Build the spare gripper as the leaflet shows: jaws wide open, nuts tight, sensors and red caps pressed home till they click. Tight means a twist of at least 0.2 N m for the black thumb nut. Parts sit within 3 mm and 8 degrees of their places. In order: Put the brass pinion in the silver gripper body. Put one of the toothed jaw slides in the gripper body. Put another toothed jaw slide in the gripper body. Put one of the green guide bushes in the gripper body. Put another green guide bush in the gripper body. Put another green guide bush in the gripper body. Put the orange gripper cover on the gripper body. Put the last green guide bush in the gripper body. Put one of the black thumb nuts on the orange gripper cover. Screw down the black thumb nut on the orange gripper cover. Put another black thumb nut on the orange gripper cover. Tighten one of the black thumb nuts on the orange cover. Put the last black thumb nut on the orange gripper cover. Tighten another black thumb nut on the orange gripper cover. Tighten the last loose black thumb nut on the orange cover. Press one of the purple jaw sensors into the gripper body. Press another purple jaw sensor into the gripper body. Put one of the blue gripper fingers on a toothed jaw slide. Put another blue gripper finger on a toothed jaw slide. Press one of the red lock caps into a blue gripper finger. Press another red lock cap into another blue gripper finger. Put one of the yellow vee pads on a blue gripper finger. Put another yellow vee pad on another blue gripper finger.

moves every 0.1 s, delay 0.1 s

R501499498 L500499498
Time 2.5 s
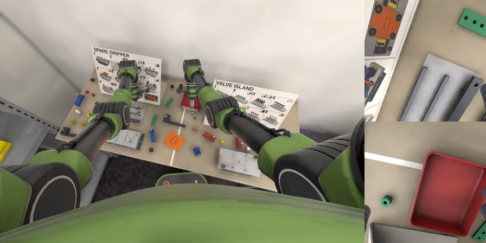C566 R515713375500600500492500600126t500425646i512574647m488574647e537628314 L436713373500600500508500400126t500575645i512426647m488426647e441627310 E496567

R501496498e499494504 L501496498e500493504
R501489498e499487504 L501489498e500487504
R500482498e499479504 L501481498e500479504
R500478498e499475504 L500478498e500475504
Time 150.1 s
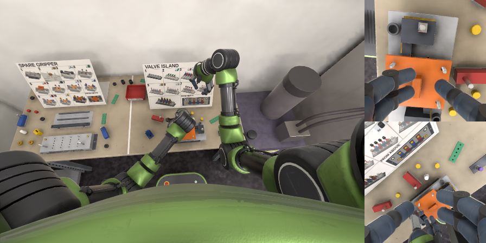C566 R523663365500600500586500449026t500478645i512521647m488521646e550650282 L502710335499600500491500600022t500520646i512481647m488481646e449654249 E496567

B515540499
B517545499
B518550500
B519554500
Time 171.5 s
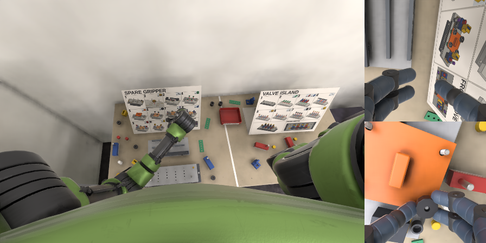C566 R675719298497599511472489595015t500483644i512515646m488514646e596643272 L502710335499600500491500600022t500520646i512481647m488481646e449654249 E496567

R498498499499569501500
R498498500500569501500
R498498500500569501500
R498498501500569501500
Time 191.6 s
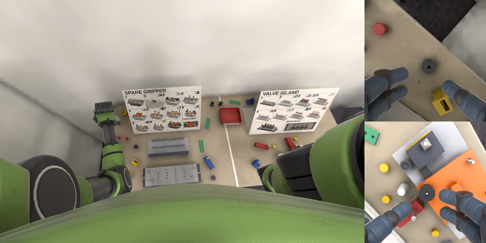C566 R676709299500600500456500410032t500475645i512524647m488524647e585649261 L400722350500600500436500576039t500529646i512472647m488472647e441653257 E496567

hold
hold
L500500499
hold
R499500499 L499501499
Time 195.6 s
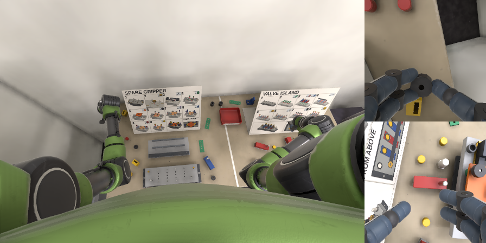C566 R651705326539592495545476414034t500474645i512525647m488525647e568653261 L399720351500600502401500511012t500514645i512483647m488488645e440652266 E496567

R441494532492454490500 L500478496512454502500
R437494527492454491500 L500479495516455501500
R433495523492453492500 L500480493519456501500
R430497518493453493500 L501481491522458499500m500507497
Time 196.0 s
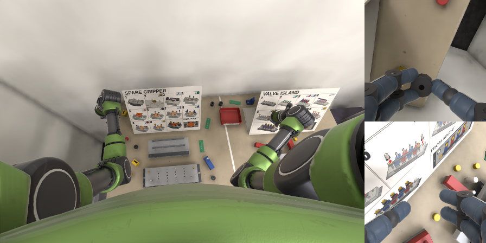C566 R633703336548587509577463448034t500474645i512525647m488525647e562654259 L399714351494599516407500463012t500514645i512483647m488488645e440652265 E496567

R428498514494453494500t500499500 L501481490524459497500
R426499510495453495500 L501481489525460495500
R426500508495452496500 L500482488525460492500
R428500507496452495500 L501483487523460489500
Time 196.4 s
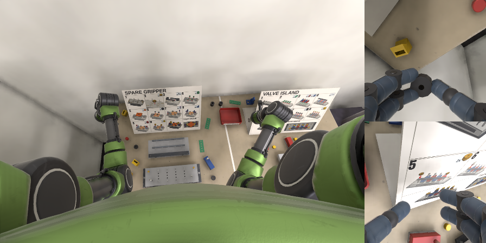C566 R607702341544585529589454500035t500473645i512525647m488525647e556654252 L399707348484591538436520426012t500514644i512483647m488487645e443653258 E496567

R431499506496452495500i500501500m500501500 L501483486522460485500
R435496506497452493500 L501483485519460482500
R438495506498452493500 L500483484517460480500
R440494506498453492500 L501484483515460478500
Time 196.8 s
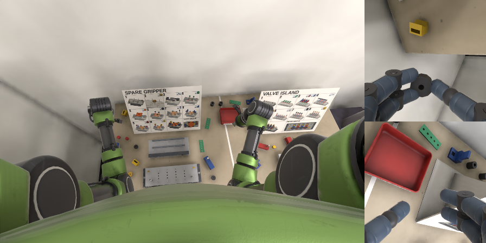C566 R583702345528583547569448550035t500473645i512526647m488526647e554654245 L400701344477583551483548414012t500514644i512483647m488487645e444654250 E496567

R440495505498453491500t500499500i500501500m500501500 L501484482514460477500
R440496504498453491500 L501486481513461476500t500486494i500518492
R440498502498453491500 L501486480512461475500
R439501499498453491500 L501487480512461475500
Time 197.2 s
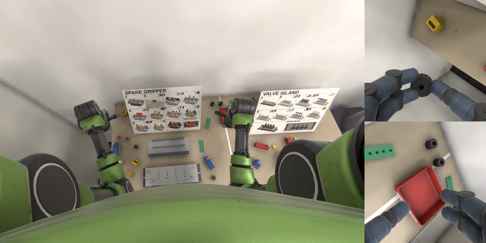C566 R561700347507583556525444579037t500472646i512526647m488526647e556654244 L400696338474580553537559429011t500514644i512484647m488487645e446654245 E496567

R439505495499452490500t500499500 L501487480512461475500
R438508492499452490500 L501488480512460475500
R438510490500453490500 L501488479511460475500
R437512488501453491500 L501488479510460475500
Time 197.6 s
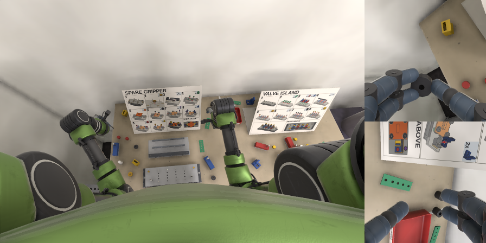C566 R539702345486584552470446579038t500472646i512527647m488527647e558654245 L400692331473581552581549466012t500514644i512484647m488487645e450654240 E496567

R437512487502453492500i500501500m500501500 L501487480508460475500
R436512486503452493500 L501487481505460475500
R436511485505452494500 L501487482502460475500
R436512482506452495500 L501488483496461475500
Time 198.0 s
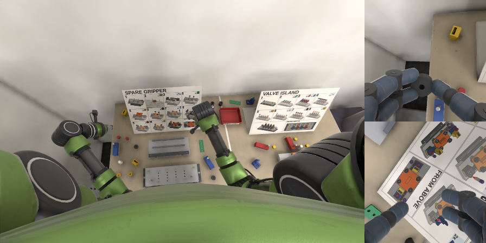C566 R516707341468585541427450547039t500472646i512527647m488527647e559654248 L400687325474585546596522514012t500514644i512484647m488486646e455653235 E496567

R437513480507452495500t500499500 L501489484490462475500
R438513478507452496500 L500489485485463476500
R438513476507452496500 L500489486483462477500
R438512476507453496500 L500488485483460480500i500517493m500511496
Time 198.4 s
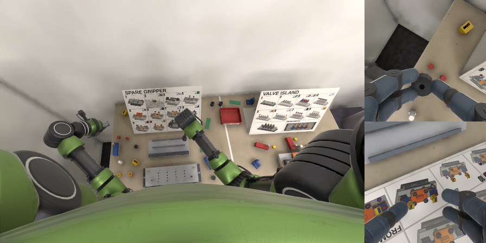C566 R493711334454585524412454494040t500471646i512527647m488527647e558654252 L401684319484596524583500556013t500515645i512484647m488485646e455654236 E496567

R437511476507453496500 L500488484485458483500
R438510476508453496500 L501487482489456488500
R439509476509453496500 L502488482492457492500t500488496i500514495m500510497
R442508477510453494500 L502491487496469496500t500490497i500513495m500508497
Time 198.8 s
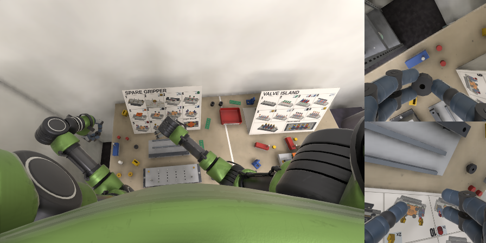C566 R468716324451587501432463437040t500471646i512527647m488527647e551654258 L401680312498600502538499592013t500515645i512484647m488485646e453654238 E496567

R444507478510453493500 L502495493498484498500t500488496i500514495m500509497
R446506480511454491500 Lt500487495m500510497
R448505482511455490500 Lt500486495
R452503484513456488500
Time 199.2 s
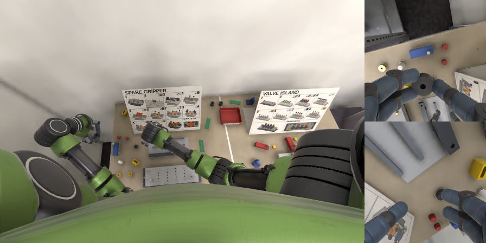C566 R449719316465593488474478406040t500471646i512527647m488527647e538652264 L401678311500600500525500597014t500516645i512485647m488485646e454654237 E496567

R457502486513456486500
R462500488515457484500
R466500491515459484500 L501499498
R474505494514463486500
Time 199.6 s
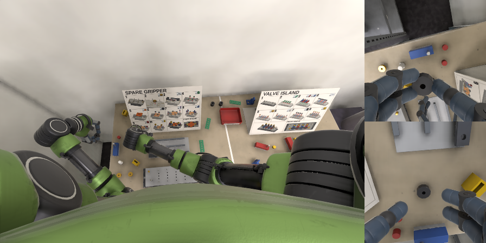C566 R435720312489599492524495403040t500471646i512528647m488527647e524647267 L401679311500600500525500597014t500515645i512485647m488485646e454654237 E496567

R481510497511469489500
R490510498506480494500
hold
R501501499501497500500
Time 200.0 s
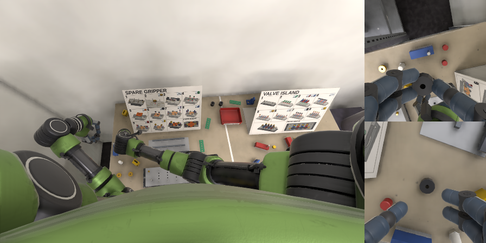C566 R431723312500600500550500413040t500471646i512528647m488527647e518645268 L402679311500600500525500597014t500515645i512485647m488485646e455654237 E496567

hold
R501499499
hold
hold
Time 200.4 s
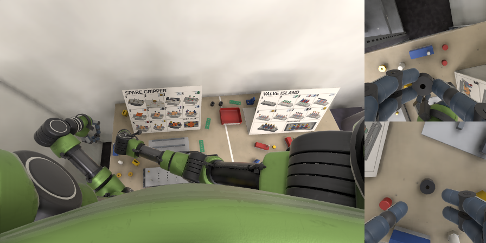C566 R430723312500600500551500414040t500471646i512528647m488527647e518645267 L401678311500600500525500597014t500515645i512485647m488485646e454654237 E496567

L501499499
L502498499
hold
hold
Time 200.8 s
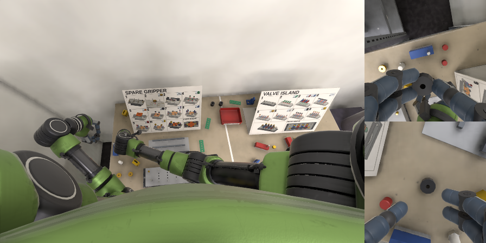C566 R430723312500600500551500414040t500471646i512528647m488527647e518645267 L402678311500600500525500597014t500515645i512485647m488485646e455654237 E496567

hold
hold
R504510500
R507521500500501499500
R507530500
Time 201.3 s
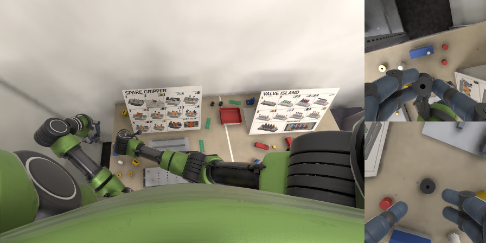C566 R431724312500600500551500414040t500471646i512528647m488527647e518644268 L402678311500600500525500597014t500515645i512485647m488485646e454654237 E496567

R504531499
R502526499
R501517499
R501509499
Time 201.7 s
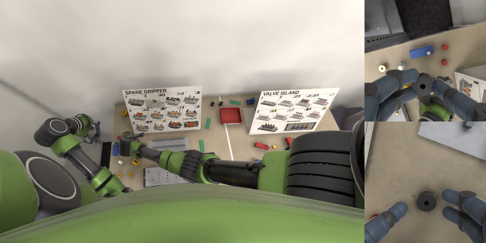C566 R432734312501600500550500413040t500471646i512528647m488527647e514642269 L402678311500600500525500597014t500515645i512485647m488485646e454654237 E496567

R501504499
hold
hold
hold
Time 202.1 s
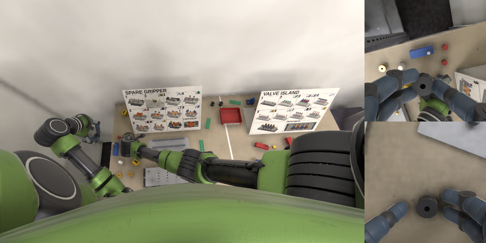C566 R432737312501600500550500413040t500471646i512528647m488527647e512641270 L402678311500600500525500597014t500515645i512485647m488485646e454654237 E496567

Rt500505500i500494500m500494500
hold
Rt500505500i500494500m500494500
Rt500505500i500494500m500494500
Rt500505500i500494500m500494500
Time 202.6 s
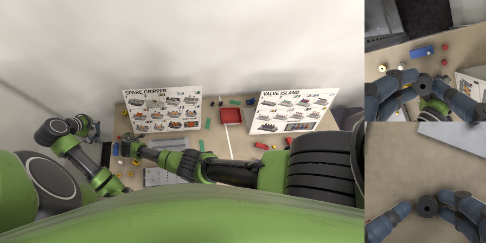C566 R432737312501600500550500413029t500476646i512522647m488522647e512641270 L402678311500600500525500597014t500515645i512485647m488485646e455654237 E496567

Rt500505500i500494500m500494500
Rt500505500i500494500m500494500
Rt500502500i500494500m500493500
Rt500504499i500497499m500496499
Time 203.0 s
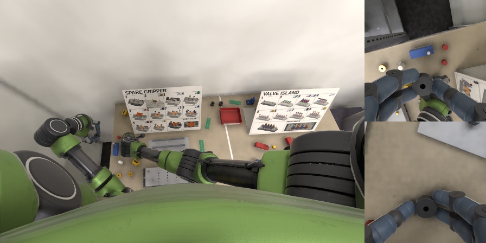C566 R432737312501600500550500413020t500480646i512517647m488517647e512641270 L402678311500600500525500597014t500515645i512485647m488485646e454654237 E496567

Rt500510496i500492496m500492496
Rt500517492i500488494m500488494
Rt500518492i500487494m500487494
Ri500487495
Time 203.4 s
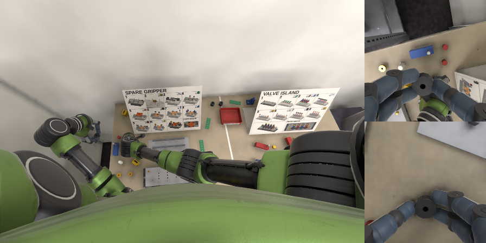C566 R432737312501600500550500413017t500481645i512515647m488515647e512641270 L402678311500600500525500597014t500515645i512485647m488485646e454654237 E496567

Rt500516494i500486495m500486495
Rt500515494
hold
R502499499
R503499499
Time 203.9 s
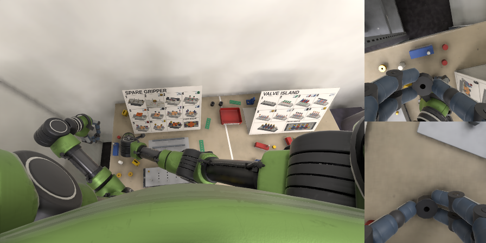C566 R432737312501600500550500413016t500482644i512516647m488515647e512641270 L402678311500600500525500597014t500515645i512485647m488485646e454654237 E496567

hold
hold
hold
R501484499 L521488512500507500500
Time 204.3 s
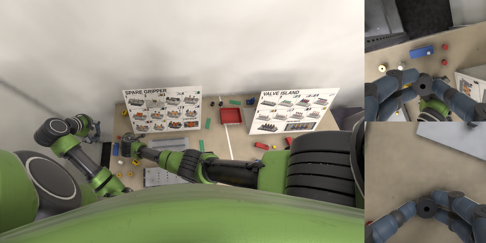C566 R433737312501600500550500413016t500482644i512516647m488515647e513642269 L402678311500600500525500597014t500515645i512485647m488485646e454654237 E496567

R503469502500502501500 L540476525500515500500
R515458517501508501500 L556466536500521500500t500487495m500511496
R529455533502514500500 L560463539501523500500t500485494i500515494m500512495
R539452543502519500500 L559465538501522499500m500513495
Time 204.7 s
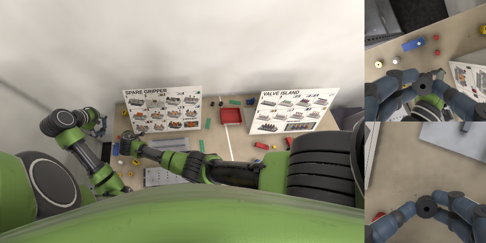C566 R434729314500600501547501412016t500482644i512516647m488515647e519645268 L412672318499600499538501592014t500516645i512485647m488485646e451654239 E496567

R542449545501520500500 L552470533501520499500
R544448544501520500500 L535479521500513499500m500512495
R545448542501518499500
R547449540500518499500
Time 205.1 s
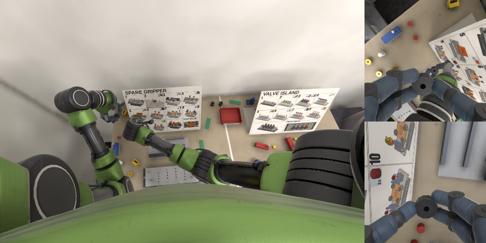C566 R447712329499600502526502403016t500482644i512516647m488514647e527648269 L429662329499600500559501581014t500516645i512485647m488485646e445654248 E496567

R550449538499518499500 Lt500489496i500512495m500508497
R554451537498518499500 L501499499
R558455535498518498500
R565465530497520496500
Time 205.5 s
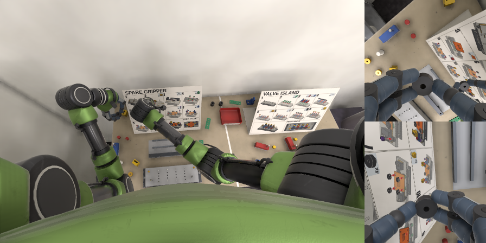C566 R464694343500600501505501400016t500482644i512516647m488514647e532649272 L430661330500600500560500580014t500516645i512485647m488485646e445654250 E496567

R572476523496521495500
R577490515495521493500
R579502509495521491500
R579512504494521489500
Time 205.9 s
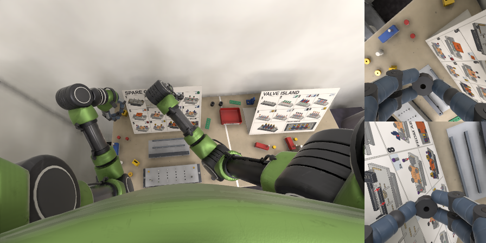C566 R487684352504600496481497402015t500482644i512516647m488514647e537650274 L430661330500600500560500580014t500516645i512485647m488485646e445654249 E496567

R579517502494521489500
R579520501494522489500
R579521502495523490500
R577521509497523492500t500515495i500485494m500486494
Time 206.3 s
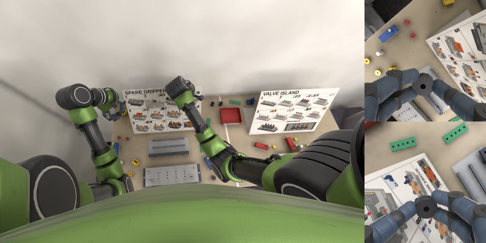C566 R515689354514598487456494410015t500482644i512516647m488514647e544651273 L430661330500600500560500580014t500516645i512485647m488485646e445654249 E496567

R575522519500521495500
R570524530504518498500
R566526539507515501500
R561526546510513504500
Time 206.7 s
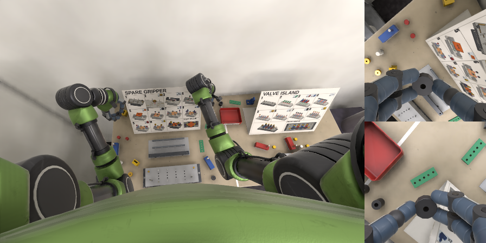C566 R543698361515597482433496426015t500482645i512515646m488514646e550651277 L430661330500600500560500580014t500516645i512485647m488485646e444654249 E496567

R557524550513511507500
R551519548514510509500
R543514543513509509500
R528508528510506506500
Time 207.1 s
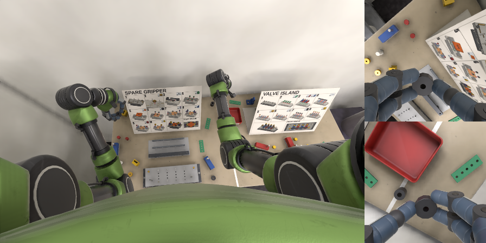C566 R560706376506599491424499435015t500482645i512515646m488514646e553649283 L430661330500600500560500580014t500516645i512485647m488485646e444654249 E496567

R514503514506503503500
hold
hold
hold
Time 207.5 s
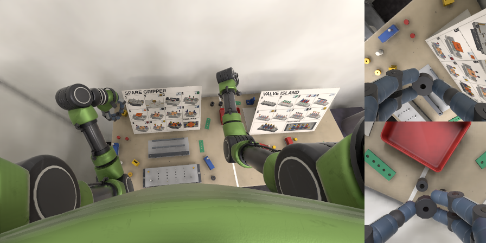C566 R567708383500600499421499439015t500482645i512515646m488514646e555648286 L430661330500600500560500580014t500516645i512485647m488485646e444654249 E496567

hold
hold
R500500500
R499500500 L500499499
hold
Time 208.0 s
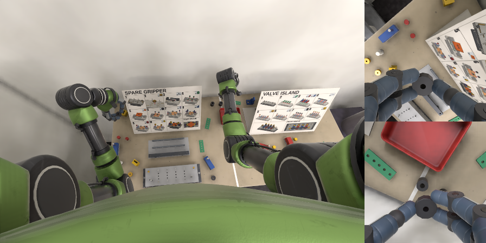C566 R567708384500600500421500439015t500482645i512515646m488514646e555648286 L430661330500600500560500580014t500516645i512485647m488485646e444654249 E496567

hold
hold
hold
B495500500
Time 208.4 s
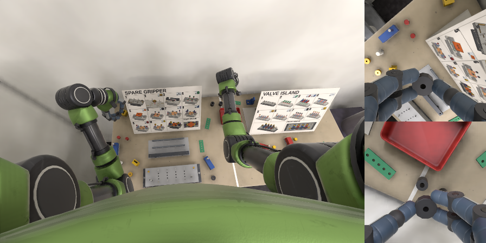C566 R567708384500600500421500439015t500482645i512515646m488514646e555648287 L430661330500600500560500580014t500516645i512485647m488485646e444654249 E496567

B485498500
L500499497 B474496500
B464494501
B455493501
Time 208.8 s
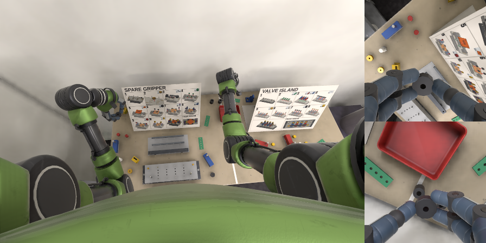C567 R567708382500600499421500439015t500482645i512515646m488514646e556648285 L430661328500600499560501580014t500516645i512485647m488485646e445654248 E496567

B448492500
B442491500
B438490501
B436490501
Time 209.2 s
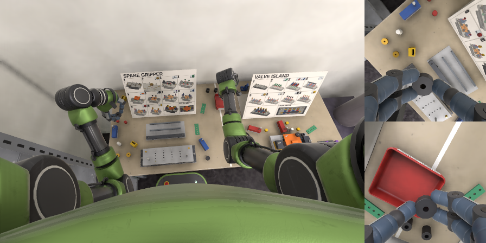C566 R567708383500600500421500439015t500482645i512515646m488514646e555648289 L430661330500600500560500580014t500516645i512485647m488485646e444654252 E496567

B435490500
B436490500
Li500511496 B438491501
B443492501
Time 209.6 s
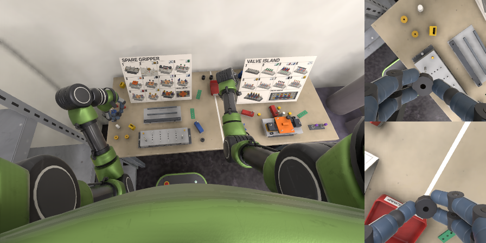C566 R567708384500600500421500439015t500482645i512515646m488514646e555648287 L430661330500600500560500580014t500516645i512485647m488485646e444654250 E496567

B449492501
B457493500
B466495500
B476496500
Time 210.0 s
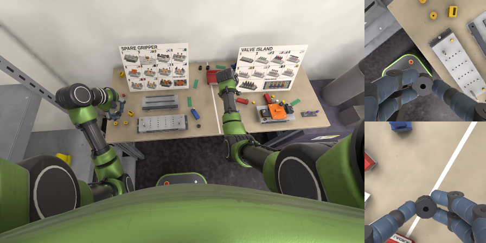C566 R566708385500600500421500439015t500482645i512515646m488514646e555648289 L430661331500600500560500580014t500516645i512485647m488485646e444654251 E496567

B486497500
B497497500
B510491501
B523482502
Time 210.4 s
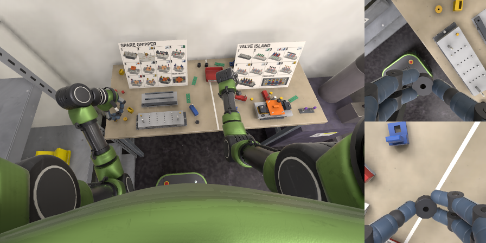C566 R567707385500600500421500439015t500482645i512515646m488514646e555648288 L430661331500600500560500580014t500516645i512485647m488485646e444654251 E496567

B531475502
B531474502
B525479502
Rm500488495 B513489501
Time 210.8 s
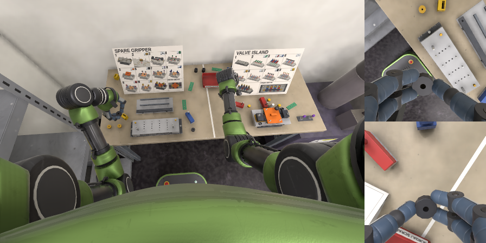C567 R567709383500600499421500439015t500482645i512515646m488514646e554648284 L430661330500600500560501580014t500516645i512485647m488485646e443654246 E496567

L495498491501500499500
hold
hold
hold
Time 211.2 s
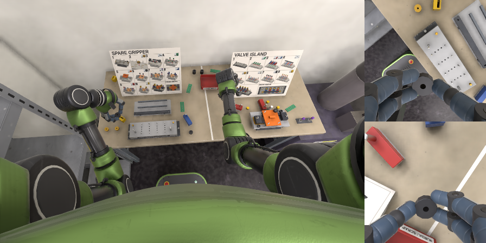C566 R566707383500600500421500439015t500482645i512515646m488514646e555648286 L430661329500600500560500580014t500516645i512485647m488485646e445654249 E496567

hold
hold
hold
hold
